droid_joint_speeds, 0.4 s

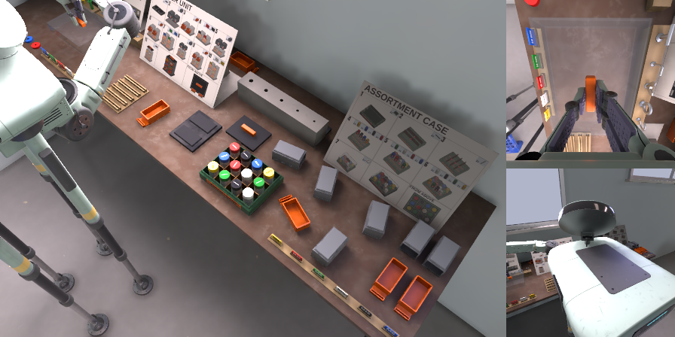R joints -13 107 -82 79 -74 100 4, 553 468 146, 0 0 -100, 100 2 0, 16. Torso joints 589. Base. Camera 11 -953 1143, 41 38 -83, 68 -74 0

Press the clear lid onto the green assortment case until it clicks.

[0.61, 0.00, 0.19, 0.70, 0.12, -0.02, 0.13, 0.93, 0.000, 0.000, 0.000, 0.000]
